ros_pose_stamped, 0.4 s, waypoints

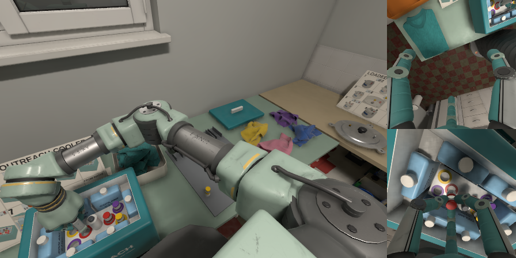R 452 109 192, 4 5 -100, -13 -99 -6, 15, tips 0 -15 145, 13 7 146, -14 8 145. L 412 466 541, 0 0 -100, 0 -100 0, 142, tips 0 82 147, 71 -41 147, -71 -41 147. Base. Head -38 41. Camera 92 -49 733, 59 -47 -66, -62 -79 0
right_pose: {position: {x: 0.4516, y: 0.1093, z: 0.1916}, orientation: {x: -0.997, y: 0.068, z: -0.019, w: 0.027}}
right_gripper: {position: 0.0148}
right_thumb: {thumb_x: 0.0000, thumb_y: -0.0153, thumb_z: 0.1451}
right_index: {index_x: 0.0132, index_y: 0.0071, index_z: 0.1456}
right_middle: {middle_x: -0.0140, middle_y: 0.0076, middle_z: 0.1455}
left_pose: {position: {x: 0.4119, y: 0.4662, z: 0.5412}, orientation: {x: 1.000, y: 0.000, z: -0.001, w: 0.001}}
left_gripper: {position: 0.1421}
left_thumb: {thumb_x: 0.0000, thumb_y: 0.0820, thumb_z: 0.1466}
left_index: {index_x: 0.0711, index_y: -0.0410, index_z: 0.1465}
left_middle: {middle_x: -0.0711, middle_y: -0.0410, middle_z: 0.1465}
base: {forward: 0.0000, left: 0.0000, turn_left: 0.000}
head: {pan: -0.665, tilt: 0.720}

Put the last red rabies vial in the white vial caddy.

right_pose: {position: {x: 0.4527, y: 0.1095, z: 0.1720}, orientation: {x: -0.997, y: 0.068, z: -0.019, w: 0.026}}
right_gripper: {position: 0.0003}
right_thumb: {thumb_x: 0.0000, thumb_y: -0.0061, thumb_z: 0.1402}
right_index: {index_x: -0.0021, index_y: 0.0003, index_z: 0.1375}
right_middle: {middle_x: 0.0001, middle_y: 0.0012, middle_z: 0.1381}
left_pose: {position: {x: 0.4120, y: 0.4664, z: 0.5411}, orientation: {x: 1.000, y: 0.000, z: -0.001, w: 0.001}}
base: {forward: -0.0001, left: -0.0002, turn_left: 0.000}
head: {pan: -0.662, tilt: 0.720}
